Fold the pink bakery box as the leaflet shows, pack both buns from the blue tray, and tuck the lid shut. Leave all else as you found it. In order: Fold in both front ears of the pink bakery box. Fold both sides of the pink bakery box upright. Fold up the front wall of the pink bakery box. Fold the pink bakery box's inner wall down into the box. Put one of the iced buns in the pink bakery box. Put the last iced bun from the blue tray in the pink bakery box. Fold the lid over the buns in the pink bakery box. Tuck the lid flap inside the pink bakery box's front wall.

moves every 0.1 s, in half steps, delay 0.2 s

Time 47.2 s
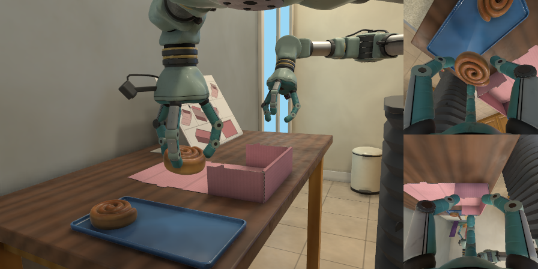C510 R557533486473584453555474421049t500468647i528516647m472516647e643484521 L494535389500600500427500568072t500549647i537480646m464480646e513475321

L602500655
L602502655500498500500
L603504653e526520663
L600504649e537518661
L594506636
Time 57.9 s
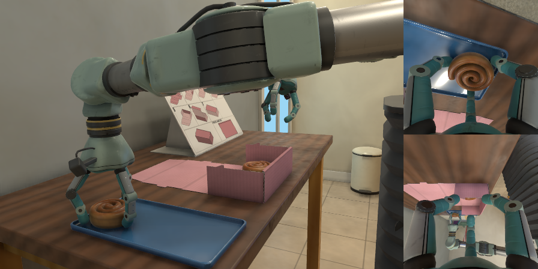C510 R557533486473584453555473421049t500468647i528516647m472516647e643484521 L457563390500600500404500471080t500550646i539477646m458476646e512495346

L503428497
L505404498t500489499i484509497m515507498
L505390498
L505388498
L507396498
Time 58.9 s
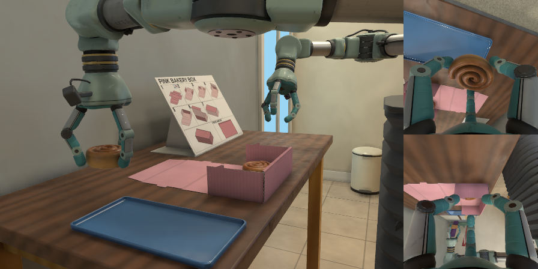C510 R557533486473584453555474421049t500468647i528516647m472516647e643484521 L458535390500600500404500471076t500547646i539478646m461477646e512478343

L533496515500508500500
L564496534500516500500e500510483
L602498558500526500500
L625502571500532500500
L636504580500534500500
L641502584501536498500
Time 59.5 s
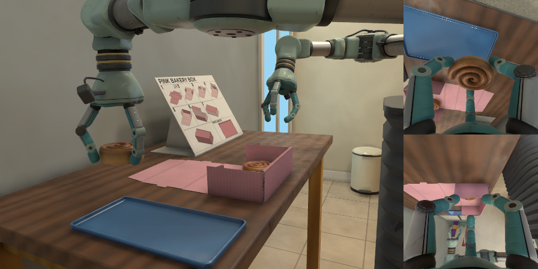C510 R557533486473584453555473421049t500468647i528516647m472516647e643484521 L465535395500600500403500478074t500547646i538479646m461476646e512479341

L643502585501536498500
L644498583501538498500
L642498580501538498500
L640502575501538498500
L631510571501536498500
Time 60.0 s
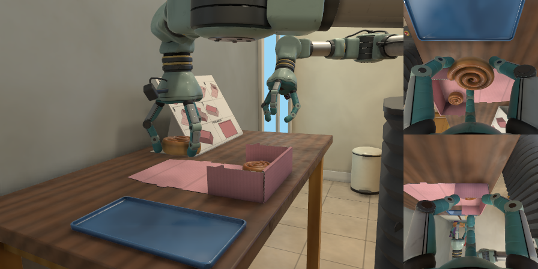C510 R557533486473584453555473421049t500468647i528516647m472516647e643484521 L492536411500600500400500502074t500547646i537479646m462476646e512480343

L620520565501534498500
L599532554500524500500t501491499i486507497m511507498
L575538543
L546530525
hold
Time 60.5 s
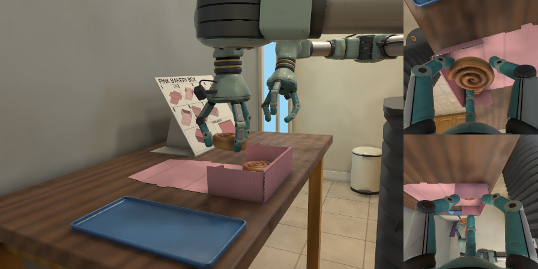C510 R557533486473584453555473421049t500468647i528516647m472516647e643484521 L518539426500600500403500526073t500547646i537479646m462476646e513482355

L508504501503500499500
hold
hold
hold
hold
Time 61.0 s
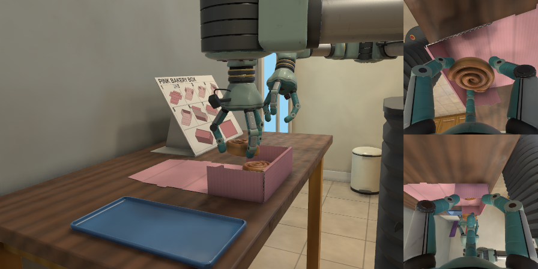C510 R557533486473584453555473421049t500468647i528516647m472516647e643484521 L524543429500600500404500528073t500546646i537479646m461477646e514485359

L499498497
hold
Lt501492499i485507496
L499496497
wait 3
L501534496
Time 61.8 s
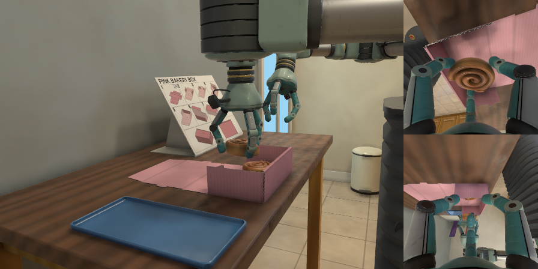C510 R557533486473584453555473421049t500468647i528516647m472516647e643484521 L523543429500600500404500528072t500546646i535479646m461477646e514485359

L501570496
L500596494
L498592493499500502500t501492499i487507497m511505498
L498576493
L500560494t501494499i490506498m508504499
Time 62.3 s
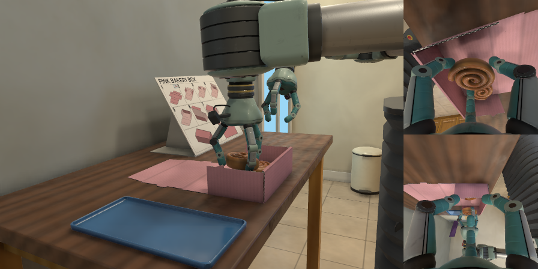C510 R557533486473584453555473421049t500468647i528516647m472516647e643484521 L523554429500600500404500528072t500546646i535479646m461477646e514490359

L501538496500502500500t500498500i497502500m503501500
Lt500501500i501499500m499500500
Lt500502500i502499500m498499500
Lt500503500i502498500m498499500
Lt500504500i503498500m497498500
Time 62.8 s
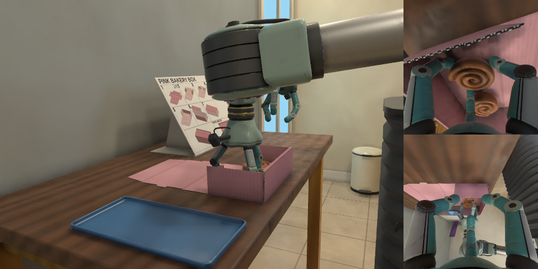C510 R557533486473584453555473421049t500468647i528516647m472516647e643484521 L523564429500600500404500529075t500548646i537478646m459476646e515498359

Lt500511500i513493500m489494500
Lt500512500i514492500m489493500
Lt500507500i511494500m492496500
hold
hold
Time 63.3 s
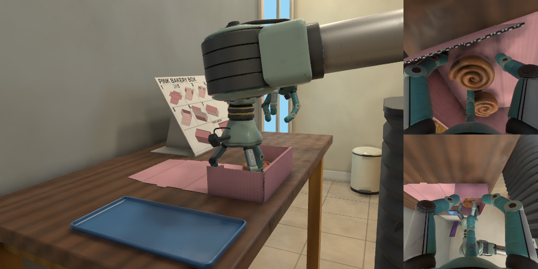C510 R557533486473584453555473421049t500468647i528516647m472516647e643484521 L523564429500600500404500529101t500560646i549471646m449470647e515498359

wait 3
L501474498
L503448499e499474504
L503414499e497454503
L504394495
L503378493
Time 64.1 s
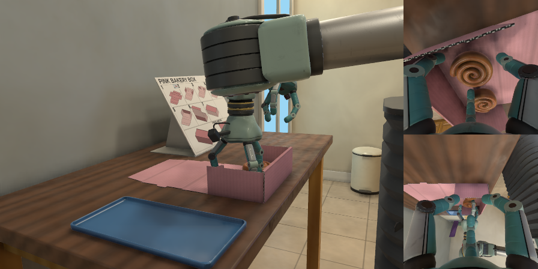C510 R557533486473584453555473421049t500468647i528516647m472516647e643484521 L523558429500600500404500529105t500560646i552470646m447470647e515494359

L503380493
L502410494
L501448496
hold
hold
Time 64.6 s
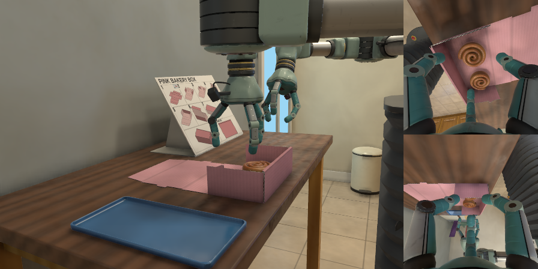C510 R557533486473584453555473421049t500468647i528516647m472516647e643484521 L523539428500600500404500529105t500560646i552470646m447470647e514483358

hold
B500500499
B502502493
B504506482
B508510468
B511514455
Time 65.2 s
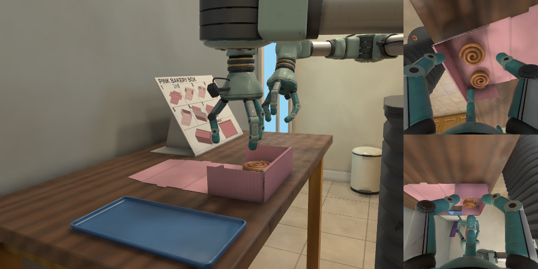C510 R557533486473584453555473421049t500468647i528516647m472516647e644484521 L523537429500600500404500529105t500560646i552470646m447470647e514481359

B515517444
B517520434
B519522426
B520524420
B522525416
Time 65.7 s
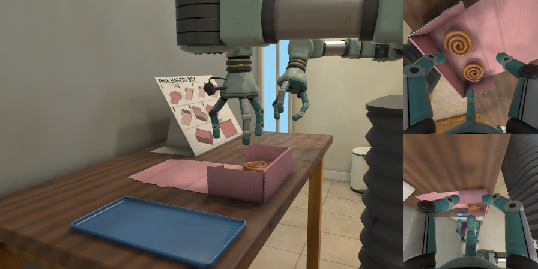C510 R567533495466584458542474413049t500468647i528516647m472516647e657484516 L524538443500600500410500544105t500560646i552470646m447470647e504481376

B522525415
B522525417
B520523422
B519522428
B516519437
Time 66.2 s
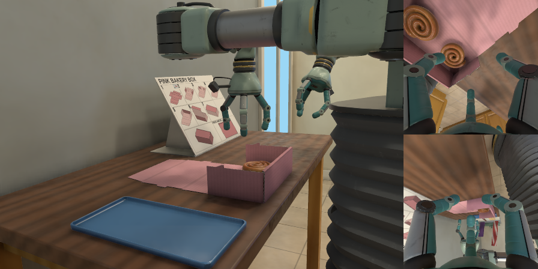C510 R587533506455584469516473405049t500468647i528516647m472516647e680484501 L531538469500600500426500567105t500560646i552470646m447470647e493481410

B513516447
B510512459
B507509472
B503504486
hold
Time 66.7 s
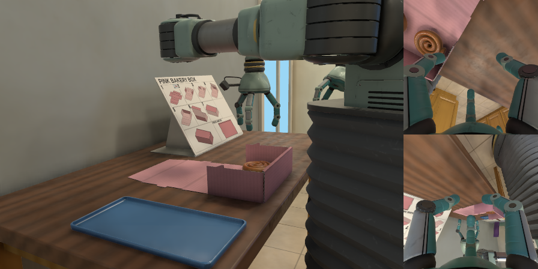C510 R603533511450584479496473404049t500468647i528516647m472516647e693484486 L541538486500600500442500581105t500560646i552470646m447470647e491481436

hold
hold
L499498497
hold
hold
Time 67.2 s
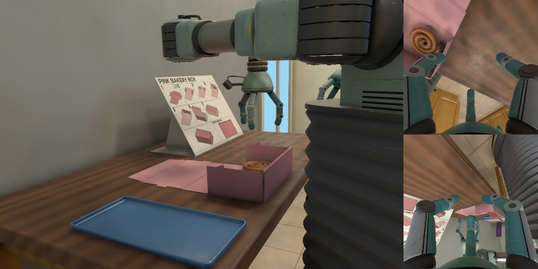C510 R605533511449584480493474404049t500468647i528516647m472516647e694484484 L543537487500600500444500583105t500560646i552470646m447470647e491481439

hold
hold
R469496475500492500500 L465502495500494496500
R437496452500482500500 L428506493497488492500t500499500i499501500m502501500
R400496426500470500500 L387514492494480487500
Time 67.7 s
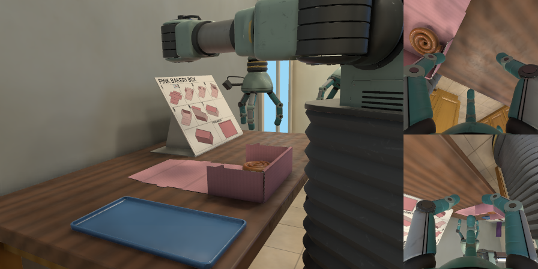C510 R605533511449584480494473404049t500468647i528516647m472516647e694484484 L542538487500600500443500582105t500560646i552470646m447470647e491481438

R378494411500462500500 L364520491493476484500t500496500i496502500m504502500
R370494405500458500500 L352522488494474483500i496503500
R369496403500456500500 L345520484496472483500t500492500i491505500m508504500
R372498406500456500500 L344520481496472483500t500497500i496502500m504502500
R373500407500456500500 L345520484496472483500i496503500m504503500
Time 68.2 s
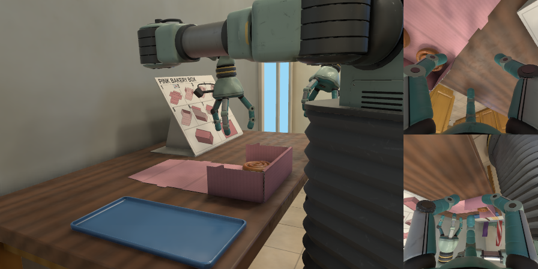C510 R585532497455584470514473405049t500468647i528516647m472516647e681484490 L520541486509600497433509574096t500556646i548472646m451472647e480484429

R375500407500456500500 L349524485497472481500t500499500m503502500
R377502404500458500500 L355526485497472481500i498501500
R385510409500458500500 L368528486498472482500t500496500
R398520416499460502500 L382528490500474485500i495502500m504502500
R421536434499472502500 L400534491500480489500t500492500i489506499m510506499
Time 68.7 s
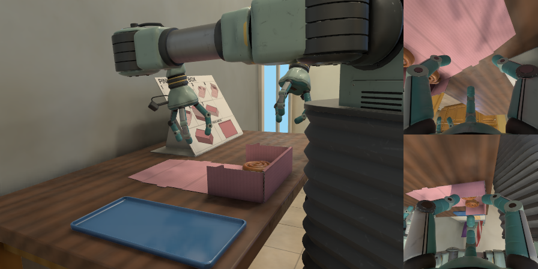C510 R560533478467584458542473413049t500468647i528516647m472516647e653484496 L490546483523597497422520559085t500552646i543475646m457475647e470488415

R445546450499484502500 L419536492t500497500i497502500m503502500
R471538471 L449528493t500501500i503498500m497498500
R488522487 Lt500503500
hold
hold
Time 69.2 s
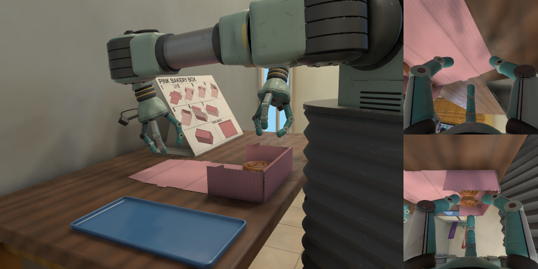C510 R546540467474584452555473421049t500468647i528516647m472516647e633488495 L472553482529596499418526550077t500548646i539477646m460477646e469492413

hold
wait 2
L504496500
R505498498 L507496498
hold
L507496498
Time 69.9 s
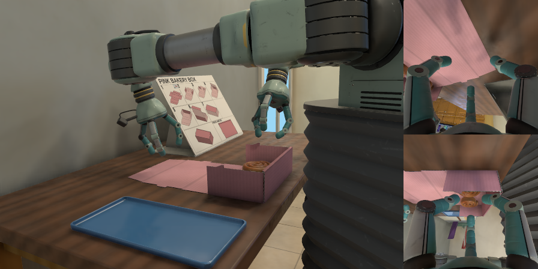C510 R546541467473584453555473421049t500468647i528516647m472516647e632488495 L472553482529596499418525551081t500549646i542476646m458476646e469492413

hold
hold
R506528502 L504504501498500495500
R507556503501500498500 L503510503497502490500
R507574503 L502518505495502485500
R504566500 L500522504496502483500
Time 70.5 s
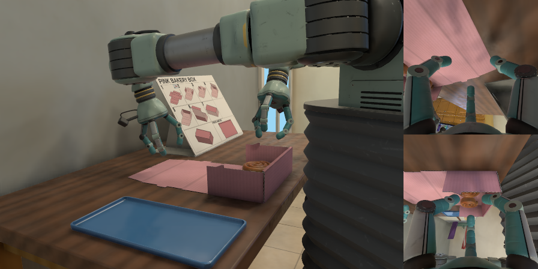C510 R546543467473584453555473421049t500468647i528516647m472516647e633489495 L472553482530595499418526551081t500549646i542476646m458476646e469492413

R503548497500500500500 L500522504496502483500
R501528496t500504500i496498500m504498500 L501522503495502485500
Rt500505500m504497500 L502514501498502488500
Rt500505500i496498500m504497500
Rt500505500i496497500m504497500
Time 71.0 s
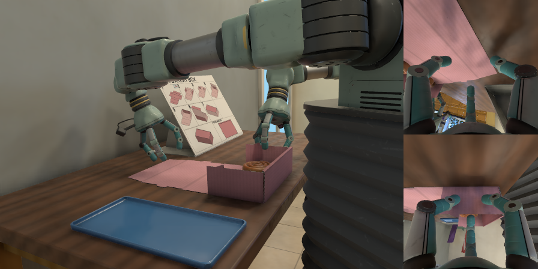C510 R547554467474584452555472421045t500470647i526515647m473515647e632496495 L472558484540591495422537551081t500549646i542476646m458476646e473495420

Rt500505500i496497500m505498500
Rt500505500i496497500m505498500
Rt500505500i496498500m505498500
Rt500505500i496498500m504497500
Rt500505500i496498500m504497500
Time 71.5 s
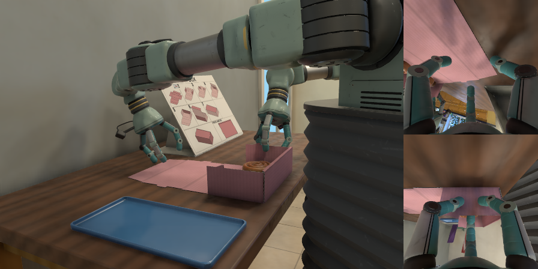C510 R547554467474584453555473421030t500478646i520511647m480512647e632496495 L472559484542591495423539551081t500549646i542476646m458476646e475496422

Rt500505500i496498500m504497500 L506496496
Rt500505500i496498500m505497500
Rt500505500i496497500m505497500
Rt500505500i495497500m505497500
Rt500505500i495497500m505497500
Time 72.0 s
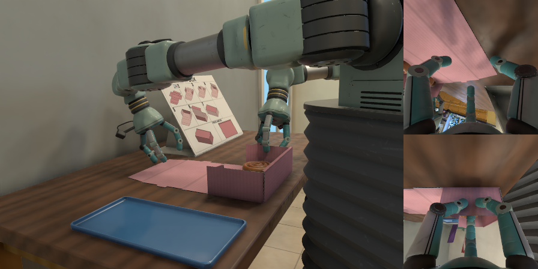C510 R547554467474584453555473421015t500486647i515509647m486508647e632496495 L472559484542591495423539551081t500549646i542476646m458476646e475496422

Rt500505500i495497500m503498500
Rt500506500i495497500m501500499
Rt500506499i494497499
R502488494505500498500i494497499
R501476492509500495500t500506497i493496496m511493495
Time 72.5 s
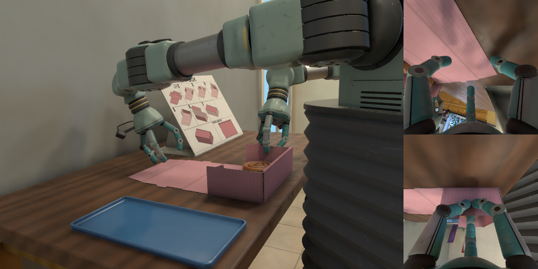C510 R547554467474584453555473421006t500492648i509504647m488508648e632496495 L472559484542591495423539551081t500549646i542476646m458476646e475496422

R496458488516500491500t500511493i486493490m518489490
R493446484522500489500t500516490i481490485m523486485
R491440479524500488500 L506496496498500499500
R491442479522500487500i482490487 L509496495499502497500
R496458483514500491500 L514496493
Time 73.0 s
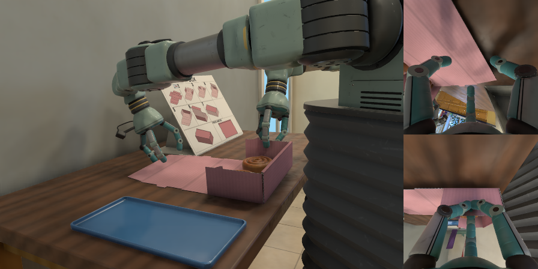C510 R546549466478589460554477419001t500494646i506503646m489507648e630490495 L472559484542591495423539551081t500549646i542476646m458476646e475496421

Rm522487485 L519498490
R503490497 L522500487499500502500
R504500501497500503500 L522498487500498504500
R508514507491500507500 L520496488506496511500
R510532513483500510500 L518496488510496519500
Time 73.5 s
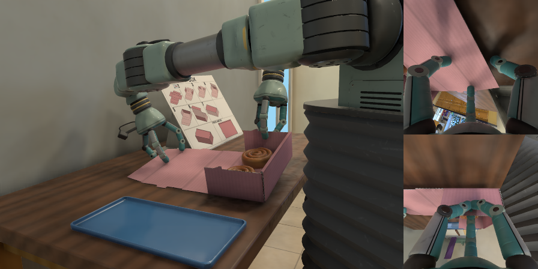C510 R545543464483593468552481417001t500494646i506503646m489507648e625481493 L474559483543590494424540551081t500549646i542476646m458476646e474496420

R513548516478500513500 L521498491511494532500
R513556516475500514500 L522502494508494546500
R510548513478500513500 L526510495510494566500t500499500
R508538507483500510500 L528514494512494582500
R505522504490500509500 L532512491520496585500t500498500i501500501
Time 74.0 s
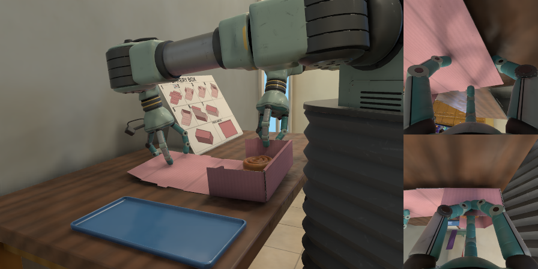C510 R546551466477588458554475420001t500495646i506503646m489507648e629490495 L477560481525597500416522550082t500550646i542476646m458476646e468496411

L535500488527496578500e499498497
L541488484525500555500t500497500e499500497
L545480479519500533500t500498500e501496503
L552480473510500517500t500495500i494503500m506503500
R500500500 L558482467t500490499i487507498m512507499
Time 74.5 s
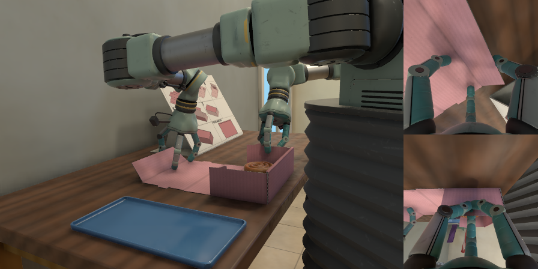C510 R547554467474584453555473421001t500496645i507504646m489508648e633496495 L481561480475596514417471547084t500552647i543476647m458476646e466494409

L562490464t500497500i500499500m499499500
L560498463i505497500
L554508468
L545514475
L519500490493500491500
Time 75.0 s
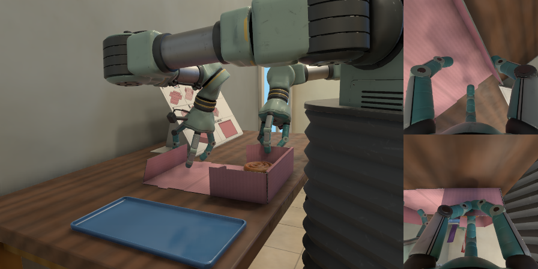C510 R547554467473584453555473421001t500496645i507504646m489508648e633496495 L492559474470594517418465546079t500550647i540477647m460477646e466492409

L484478509485500477500t500500499i502499500m498499500
L455460525479500461500t500504500i505497500m495497500
L440458532474500451500t500501500i502499500m498499500
L442468533469500443500t500509500i508496500m492496500
L450478529465500437500t500510500i507496500m493496500
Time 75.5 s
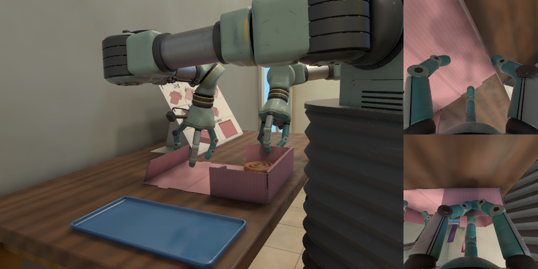C510 R547554467473584453555473421001t500496645i507504646m489508648e633496495 L492557474482598509415480548088t500553646i545474647m456474646e466492409

L464490520469502432500t500506500
L478500511477502428500
L488504502488502444500
L496504500497500464500t500499500
hold
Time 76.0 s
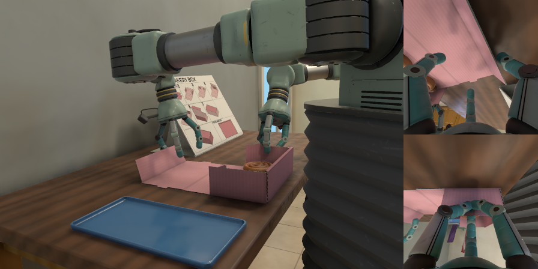C510 R547554467473584453555473421001t500496645i507504646m489508648e633496495 L485555478526596488417529548104t500561647i552470647m449470646e469491413

hold
hold
hold
R501490496503500499500 L508502486498498493500
R501480492506500496500 L512508475495498485500
R496464488514500493500 L516510470496498483500
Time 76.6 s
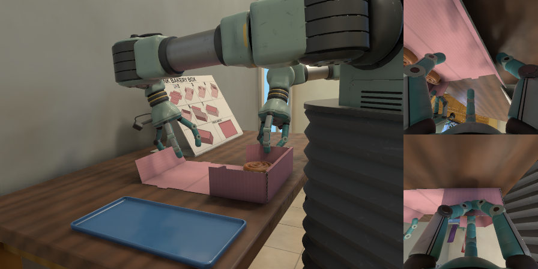C510 R547554467473584453555473421001t500496646i507503646m489508648e633496495 L484555478536592488420538548103t500560647i552470647m448470646e470493415

R491450484517500490500 L519508475499498487500
R492444482520500488500 L517502483
R493446480520500488500 L518498488
R497462486 L519496490
R499478491 L520496488
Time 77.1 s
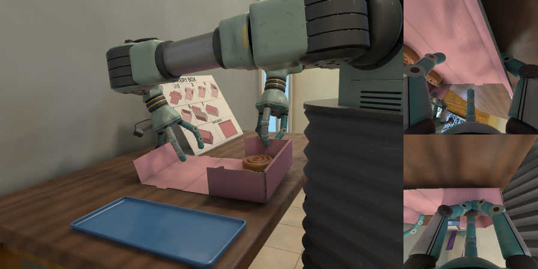C510 R545547465479590462554478419001t500495646i507503646m489507648e629489494 L487557474544589487423545546103t500560647i552470647m448470646e468496411

L519494490
R503498499 L516494493
R504512506494500504500 L514490497497500503500
R508530512486500509500 L514486497495500507500t500499500
R510548517480500513500 L515482500489500511500
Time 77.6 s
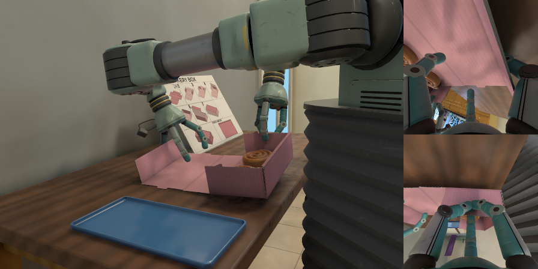C510 R545544464481592466553480418000t500495646i507503646m489507648e626483494 L490557472544589487423545546104t500561646i552470647m448470646e467497409

R512554518477500515500 L518474498486500514500t500497500
R510546513480500512500 L525456491490500515500
R508532507486502509500 L532434480497500514500
R506516500 L542416471503502514500t500497501
L551408464507500514500
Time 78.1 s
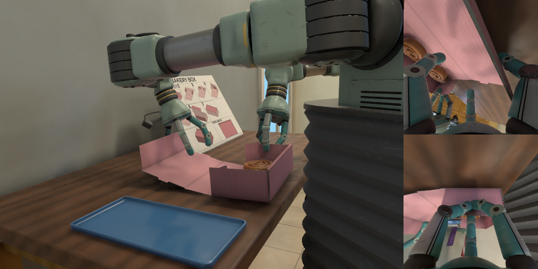C510 R546553467475586455555474421001t500495646i507503646m489507648e631494495 L493552472537591481420542543104t500561646i552470647m448470646e468493412

R503504499497500501500 L562404462507500514500t500497501
L574406460506500513500
L582410457504500510500
L588416453t500498500
L598420449
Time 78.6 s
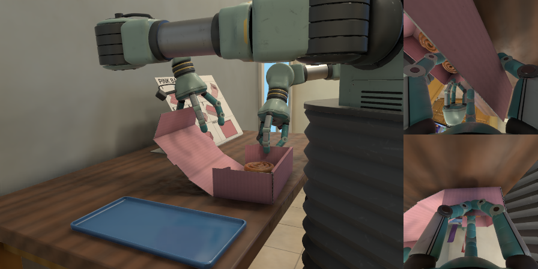C510 R546554467473584452555473421001t500496646i507503646m489508648e632497494 L503535465528595485416532545103t500559647i552470647m448470646e465485407

L608422444
L618432441498500495500
L622444443494500489500t500500499
L611460447490500483500
L598474453485502477500t500501500
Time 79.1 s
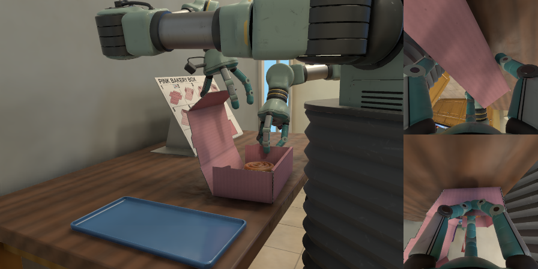C510 R546554467473584452555473421001t500496646i507503646m489507648e632497494 L523520455527595486416530545102t500558647i552470647m448470646e466479408

L578490460486502475500
L564506463487500478500
L541528473490500481500
L522550483
L507568494499500497500
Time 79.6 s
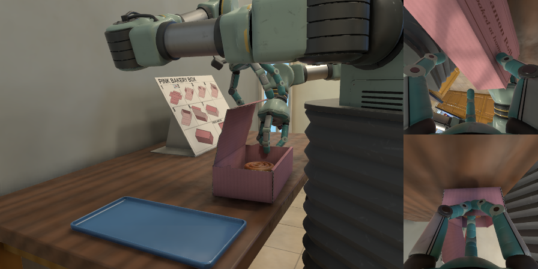C510 R546554467473584452555473421001t500496646i507503646m489508648e632497494 L541516446539589479421545542104t500560647i552470647m448470646e469484413

L500574500505500509500
L500566500512500520500
Rt500513492i482491488 L505550498514500525500
Rt500503496i491496493m512492490 L505530498511500522500
Rt500484500i509506499m495502497 L505514498
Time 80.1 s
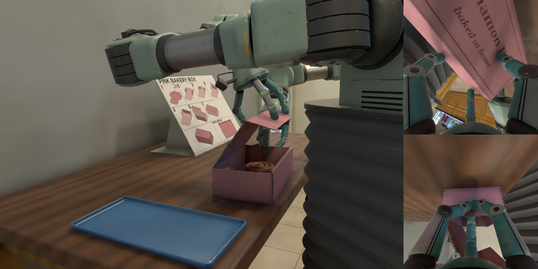C510 R546554467473584452555473421001t500496646i507503646m489508648e632497494 L542529445537591480420542543104t500560647i552469647m448470646e468492412

R503504499501500498500t500476501i521513501m482509499 Li500502500
Rt500474502i524515503m480510500 L503500499502500501500
R503498497i517511502m484509501
Ri507505500m491505500 Li500502500
Ri502501500m494503500
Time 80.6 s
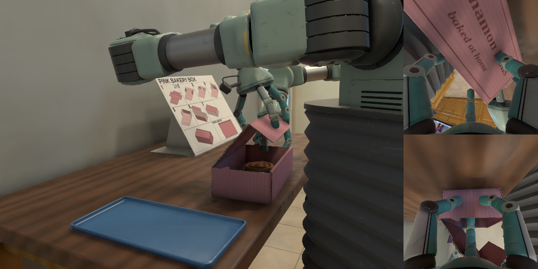C510 R546555467474584452555472421044t500470646i526515646m474515646e632497494 L542532445530594483417534544104t500560647i552470646m448470646e469492414

R503494499t500499500m496501500
R506482507 Lt500499500
R510468517
R521460540m499500500 L503502497501500503500
R522462563501498503500m500499500 L505506498502500505500t500498500
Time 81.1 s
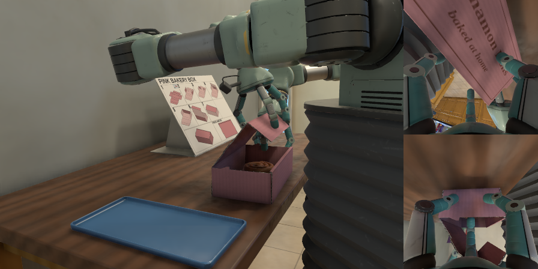C510 R547554467474584452555472421055t500466647i530517647m468519646e632497494 L542532445530594484417534544104t500561646i552470646m448470646e469491414

R490470584505484509500 L505506498502502505500
R445480594509466516500
R398494578516450524500m501499500 Lt500498500
R369508549522442526500m502499500 Li499501500
R368522491524444527500
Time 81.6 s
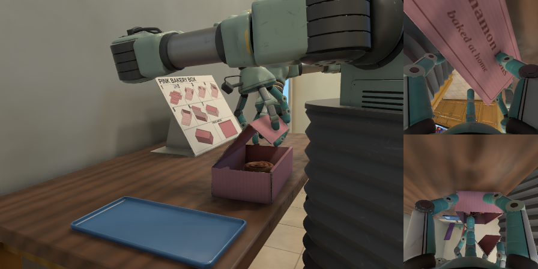C510 R545549481474584452564478427055t500466647i530517647m468518646e631492495 L542533445527595485416531545104t500560646i552470646m448470646e470491415

R381532436523450524500 Lt500499501
R413534405517464517500 Li499502501
R444528407511480511500
R472516435 L505500498500500500500
Lt500501500i500502500
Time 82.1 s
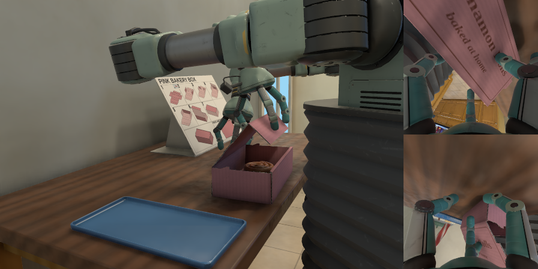C510 R521554476477586455587498451053t500465647i530517647m470517646e603493485 L542533445527595485416531545103t500559647i551470647m448470646e470491415

L503500499
R502498494
hold
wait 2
R511498489500494500500 L507500498501494503500
R518498481500490500500 L512504498502490505500
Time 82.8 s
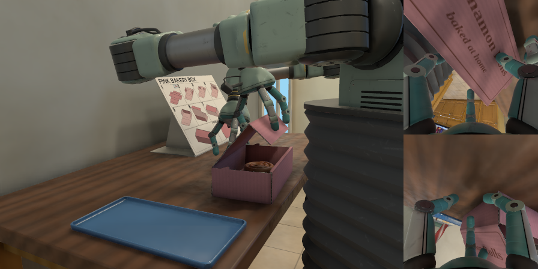C510 R519556470477587456588499453053t500465647i530517647m470517646e601495483 L542533445527595485416531545103t500560647i552470647m448470646e470491415

R521498480 L514512497509490516500
R519496486 L515522495513494527500i500501499
L513534494519498538500t500499500
L510540496522500543500
L506540496519500538500
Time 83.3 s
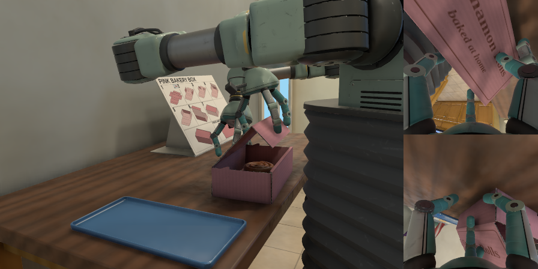C510 R521556468479587455590499456053t500465647i530517647m470517646e603495484 L543535445521597489412524542104t500560647i552471647m448470646e471491417

Ri499502500 L503534497514500529500
L503528497508500518500i499501501
L505522498t500501500
Ri499503500 L508518497m500501501
L509514495
